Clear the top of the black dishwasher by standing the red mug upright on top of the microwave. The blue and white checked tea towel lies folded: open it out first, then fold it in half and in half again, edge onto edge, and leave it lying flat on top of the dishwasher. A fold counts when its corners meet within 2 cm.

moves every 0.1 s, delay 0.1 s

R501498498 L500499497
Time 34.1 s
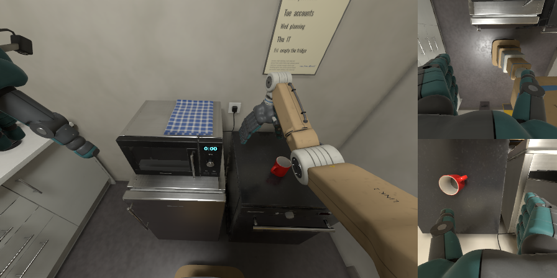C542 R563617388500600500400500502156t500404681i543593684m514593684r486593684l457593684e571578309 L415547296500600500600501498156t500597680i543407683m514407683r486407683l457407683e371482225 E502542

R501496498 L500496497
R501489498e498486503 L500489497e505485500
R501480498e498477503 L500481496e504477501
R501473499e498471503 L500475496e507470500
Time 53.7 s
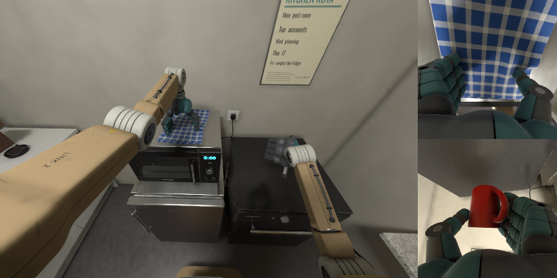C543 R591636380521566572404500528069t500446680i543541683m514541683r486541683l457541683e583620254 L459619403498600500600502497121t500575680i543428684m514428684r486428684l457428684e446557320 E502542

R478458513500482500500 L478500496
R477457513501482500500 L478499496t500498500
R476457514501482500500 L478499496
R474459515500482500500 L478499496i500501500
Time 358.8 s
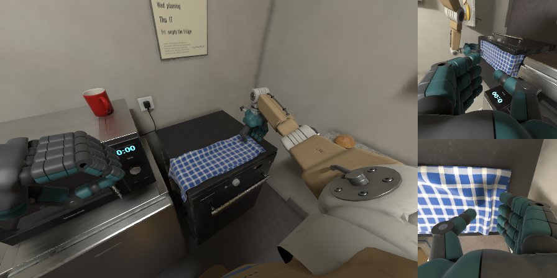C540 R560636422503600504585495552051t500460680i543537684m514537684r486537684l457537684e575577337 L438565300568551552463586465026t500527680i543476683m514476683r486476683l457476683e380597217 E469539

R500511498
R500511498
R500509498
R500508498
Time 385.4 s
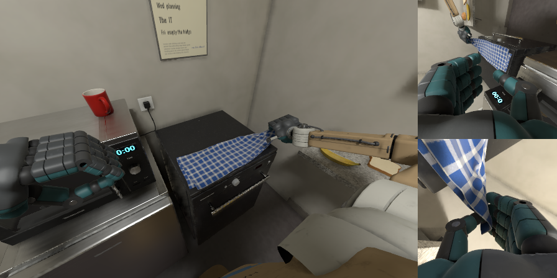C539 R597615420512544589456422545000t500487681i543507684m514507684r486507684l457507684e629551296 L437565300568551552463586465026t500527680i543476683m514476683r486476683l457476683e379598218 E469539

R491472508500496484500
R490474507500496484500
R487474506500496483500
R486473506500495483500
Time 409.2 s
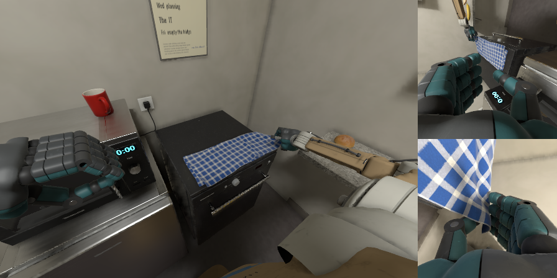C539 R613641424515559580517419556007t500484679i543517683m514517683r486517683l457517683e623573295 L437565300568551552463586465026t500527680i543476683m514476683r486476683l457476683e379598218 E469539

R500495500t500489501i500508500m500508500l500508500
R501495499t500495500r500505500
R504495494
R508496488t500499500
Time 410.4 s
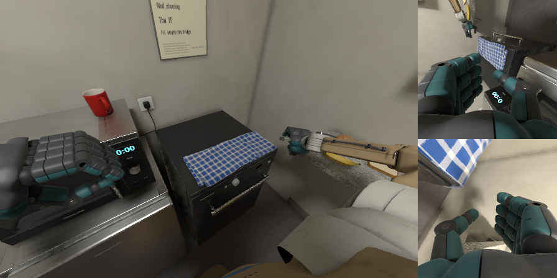C539 R620636413515562577517421559040t500466680i543531684m514531684r486531684l457531684e630554292 L437565300568551552463586465026t500527680i543476683m514476683r486476683l457476683e379598218 E469539

R495477484495500501500
R494480487495500501500
R495487492
R497493495
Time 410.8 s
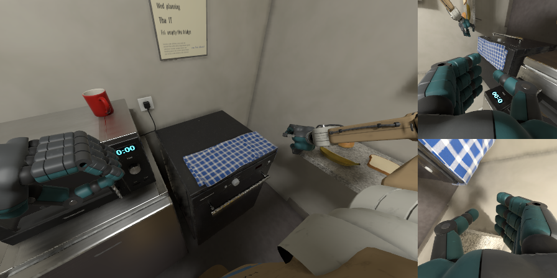C539 R618629407514567573518426565040t500466680i543531684m514531684r486531684l457531684e626527301 L437565300568551553463586465026t500527680i543476683m514476683r486476683l457476683e379598218 E469539

hold
hold
hold
R500495496
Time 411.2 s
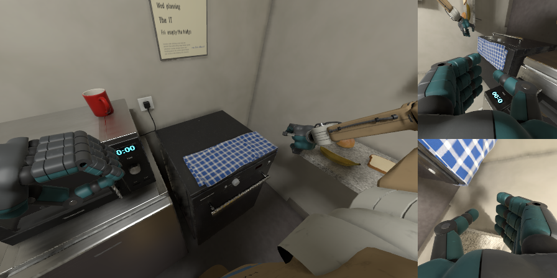C539 R617628406514568572519427566040t500466680i543531684m514531684r486531684l457531684e623523303 L437565300568551552463586465026t500527680i543476683m514476683r486476683l457476683e379598218 E469539

hold
hold
R495495505501499499500t500495500i500505500m500505500r500505500l500505500
R487495514502498499500t500492500i500508500m500508500r500508500l500508500
R477497519503497500500t500493500
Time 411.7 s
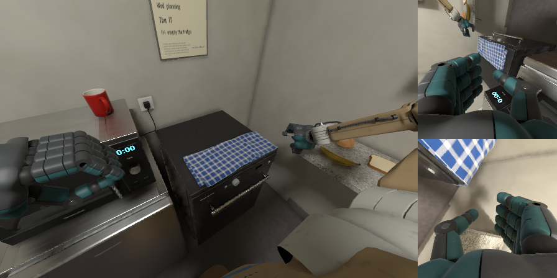C539 R617628408514568572517426565041t500465681i543532684m514532684r486532684l457532684e626526301 L437566300568551552463586465026t500527680i543476683m514476683r486476683l457476683e379598218 E469539

R470496520503496499500
R459495513501492499500
R451494503498488500500
R449493492497487500500
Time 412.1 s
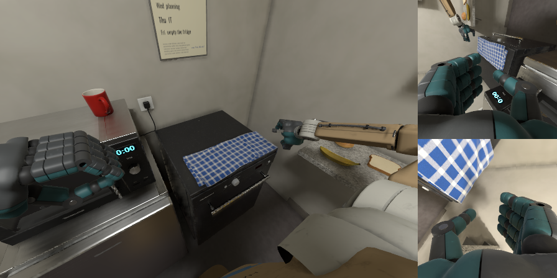C539 R604627416510566574512425565054t500459680i543539684m514539684r486539684l457539684e628546298 L437565300568551552462586465026t500527680i543476683m514476683r486476683l457476683e379597218 E469539

R450493485497487500500
R453494479495487499500
R454495474493487499500
R456496470493488499500
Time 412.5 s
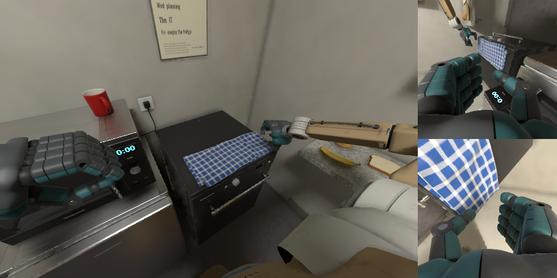C539 R583626411497571571498429571055t500458680i543539684m514539684r486539684l457539684e627546300 L437565300568551552463586465026t500527680i543476683m514476683r486476683l457476683e379598218 E469539

R457497468492488498500
R458497466491488498500
R459497466491487498500
R462497468492488498500
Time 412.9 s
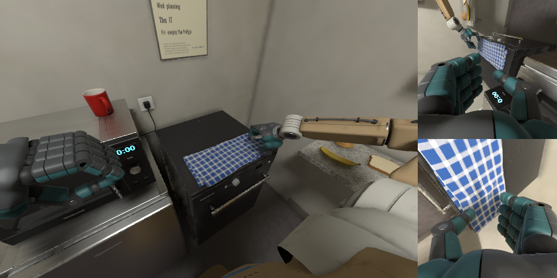C539 R564625398488578561483438576055t500458680i543539684m514539684r486539684l457539684e627544302 L438565300568551552463586465026t500527680i543476683m514476683r486476683l457476683e379598218 E469539

R465498469492489499500
R468499470493491499500
R471501471494493498500
R474503471495494498500
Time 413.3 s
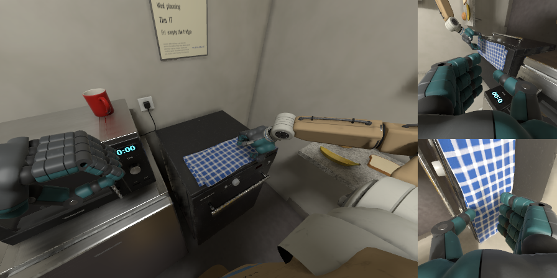C539 R549626385481585550469447579055t500458680i543539684m514539684r486539684l457539684e626551303 L438565300568551552463586465026t500527680i543476683m514476683r486476683l457476683e380598218 E469539

R475506471495494498500
R477509471495494498500
R477511471495494498500
R477512473496494498500
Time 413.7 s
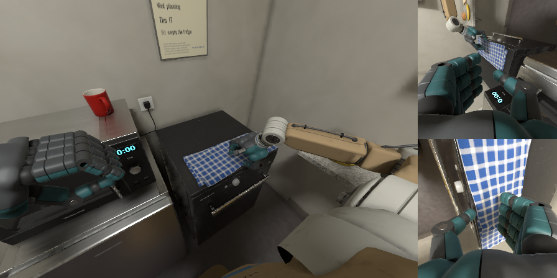C539 R538629373480589542460454579055t500458680i543539684m514539684r486539684l457539684e622570301 L438565300568551552463586465026t500527680i543476683m514476683r486476683l457476683e380598218 E469539

R477512475496495498500
R480511480496496499500
R483509484497497499500
R487508488498498499500
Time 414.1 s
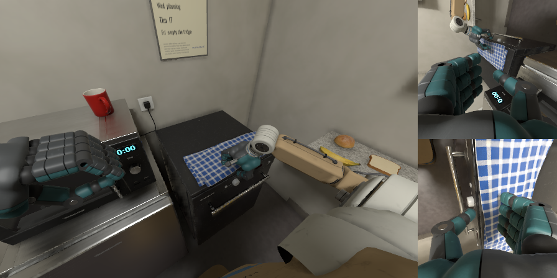C539 R528635363479591535453459578055t500458680i543539684m514539684r486539684l457539684e611592297 L438565300568551552463586465026t500527680i543476683m514476683r486476683l457476683e380598219 E469539

R489508490
R490510490
R490510491
R490510492
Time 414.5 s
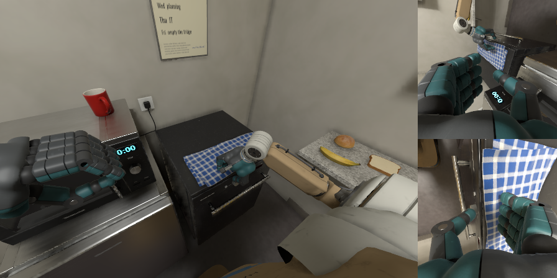C539 R523639358479592533451461578055t500458680i543539684m514539684r486539684l457539684e602605292 L438565300568551552463586465026t500527680i543476683m514476683r486476683l457476683e380598219 E469539

R492508493
R495504495
hold
R500499499
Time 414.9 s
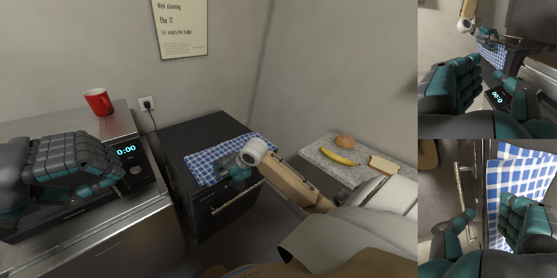C539 R520643356479592533451461578055t500458680i543539684m514539684r486539684l457539684e594613286 L438565301568551552463586465026t500527680i543476683m514476683r486476683l457476683e380598219 E469539

hold
hold
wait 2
R500499500
hold
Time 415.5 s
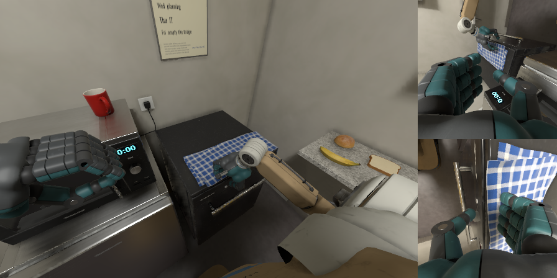C539 R520643356479592533451461578055t500458680i543539684m514539684r486539684l457539684e594613286 L438565301568551552463586465026t500527680i543476683m514476683r486476683l457476683e380598219 E469539

hold
hold
R500502498
R501506498
R501507499
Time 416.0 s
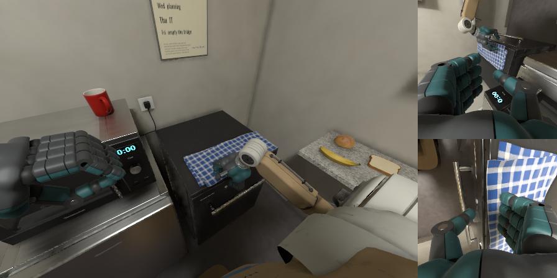C539 R520645356479592533451461578055t500458680i543539684m514539684r486539684l457539684e594613286 L438565301568551552463586465026t500527680i543476683m514476683r486476683l457476683e380598219 E469539

R500505499
R500504499
R500504499
R500503499
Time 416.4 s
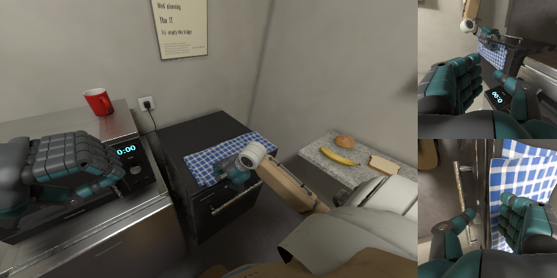C539 R520647356479592533451461578055t500458680i543539684m514539684r486539684l457539684e592615283 L438565301568551552463586465026t500527680i543476683m514476683r486476683l457476683e380598219 E469539

hold
R501503499
hold
hold
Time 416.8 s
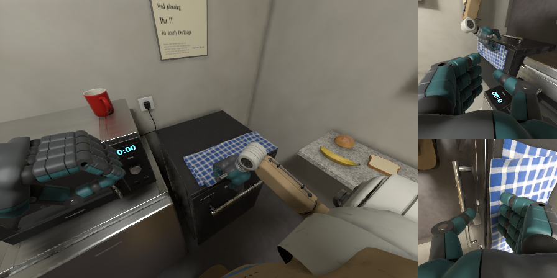C539 R520648357479592534451460577055t500458680i543539683m514539683r486539683l457539683e592615283 L438565301568551553463586465026t500527680i543476683m514476683r486476683l457476683e380598219 E469539

Ri500499500m500499500r500499500l500499500
R501501499
R501497499
R500494498
R499494498
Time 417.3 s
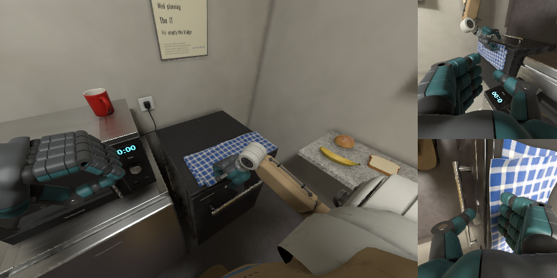C539 R520647356479592534451460578055t500458680i543539683m514539683r486539683l457539683e593615283 L438566301568551552463586465026t500527680i543476683m514476683r486476683l457476683e380598219 E469539

R497496497
R494497495
R493498494
R492499494
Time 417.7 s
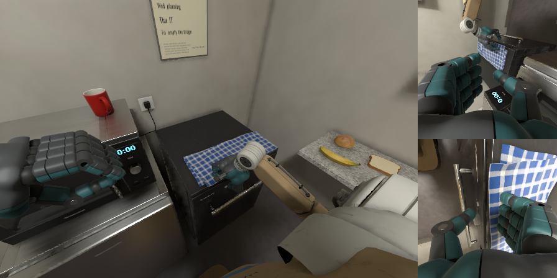C539 R518646355479592533451461578054t500458680i543538683m514538683r486538683l457538683e590616283 L438565301568551552463586465026t500527680i543476683m514476683r486476683l457476683e380598219 E469539

R492499494
R492499494
R492499494
R492499495
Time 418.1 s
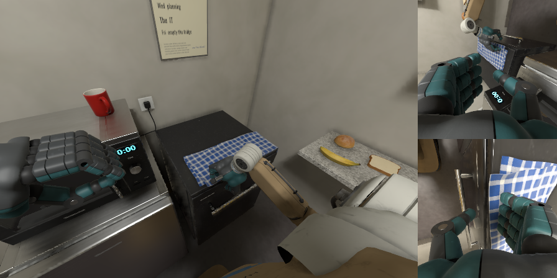C539 R515647353479592533451461578054t500458680i543538683m514538683r486538683l457538683e584620280 L438565301568551552463586465026t500527680i543476683m514476683r486476683l457476683e380598219 E469539

R493499495
R494499495
R495499496
R498499497
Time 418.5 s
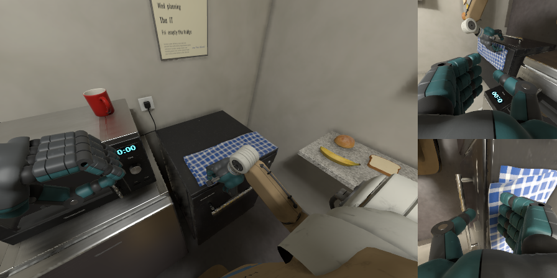C539 R512647351479592533451461578054t500458680i543538683m514538683r486538683l457538683e578623277 L438565301568551552463586465026t500527680i543476683m514476683r486476683l457476683e380598219 E469539

hold
hold
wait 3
R500500499
R498500499
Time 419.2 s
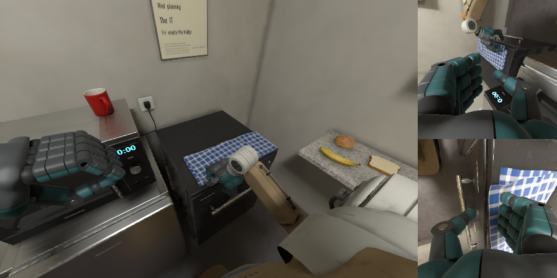C539 R512647351479592533451461578054t500458680i543538683m514538683r486538683l457538683e577624276 L438565301568551553463586465026t500527680i543476683m514476683r486476683l457476683e380598219 E469539

R496500499
R494499499
R494499499
R494499500
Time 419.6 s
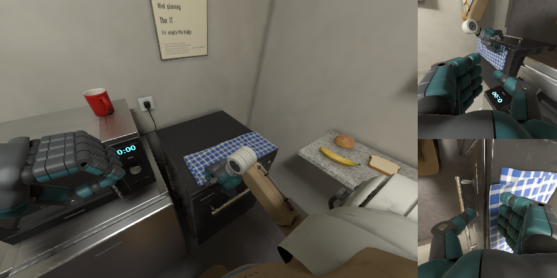C539 R510647351479592533451461578054t500458680i543538683m514538683r486538683l457538683e574625275 L438565301568551553463586465026t500527680i543476683m514476683r486476683l457476683e380598219 E469539

R494498500i500501500m500501500
Rr500501500l500501500
hold
R501499499
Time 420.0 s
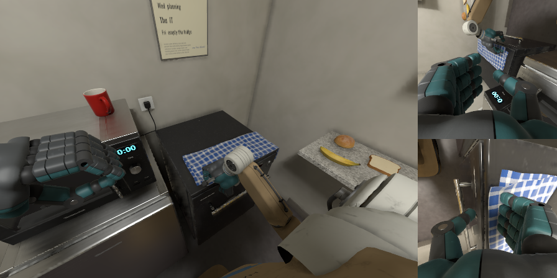C539 R508647351479592533451461578054t500458680i543539683m514539683r486539683l457539683e570626275 L438565301568551553463586465026t500527680i543476683m514476683r486476683l457476683e381598219 E469539

hold
hold
hold
hold
hold
